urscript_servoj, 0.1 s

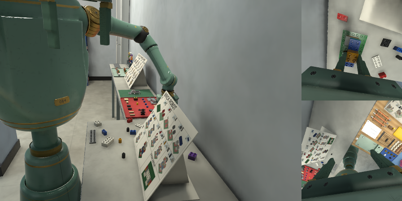R joints 126 30 -105 91 -99 114 -160, 450 -149 528, 0 0 -100, 0 -100 0, 110. L joints 45 82 -91 88 96 -50 -22, 278 544 83, 0 0 -100, -70 -72 0, 31. Torso joints 477. Base. Camera 797 -432 567, -51 79 -34, 83 55 6
servoj([2.1923, 0.5284, -1.8304, 1.5796, -1.7234, 1.9831, -2.7967]) # right
rq_move(0) # right
servoj([0.7927, 1.4274, -1.5874, 1.5334, 1.6806, -0.8656, -0.3819]) # left
rq_move(184) # left
set_torso([0.477])
set_base([0.000, 0.000, 0.0000])

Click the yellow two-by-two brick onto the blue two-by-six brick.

servoj([2.1923, 0.5214, -1.8311, 1.5715, -1.7230, 1.9853, -2.7994]) # right
servoj([0.7865, 1.4151, -1.5910, 1.5181, 1.6823, -0.8549, -0.3905]) # left
rq_move(207) # left
set_base([0.000, 0.000, -0.0006])
